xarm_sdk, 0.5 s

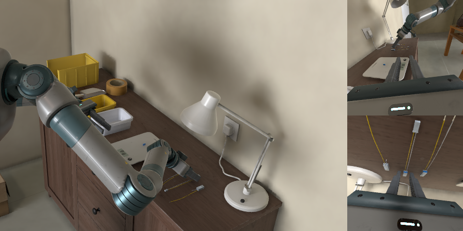R 362 -729 20, 50 -51 -70, 71 70 0, 30. L 468 -334 111, -49 -84 -23, -87 50 0, 30. Camera -1080 -758 1114, 86 8 -50, 14 -99 8
right.set_servo_cartesian([361.6, -728.6, 20.4, -180.0, 45.6, 134.6])
right.set_gripper_position(196)
left.set_servo_cartesian([467.9, -333.9, 110.5, 179.5, -76.9, -119.5])
left.set_gripper_position(199)

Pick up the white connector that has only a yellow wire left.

right.set_servo_cartesian([329.0, -739.5, 47.8, -180.0, 45.6, 134.6])
